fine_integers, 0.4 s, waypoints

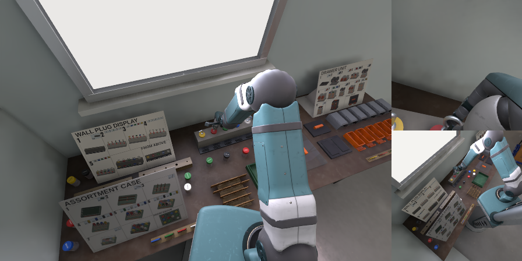R 597 209 133, -2 16 -99, 99 12 0, 0, tips 15 37 125, 16 52 126, 7 45 64. Base. Camera 11 189 910, 56 12 -82, 21 -98 0
59673,20926,13312,-20033,-22556,-1699,0,1489,3686,12479,1646,5214,12581,671,4469,6411,0,0,0

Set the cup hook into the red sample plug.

59629,21018,13024,-18499,-25103,-367,0,1597,4463,12260,1750,4501,12362,672,4472,6403,6,1,2
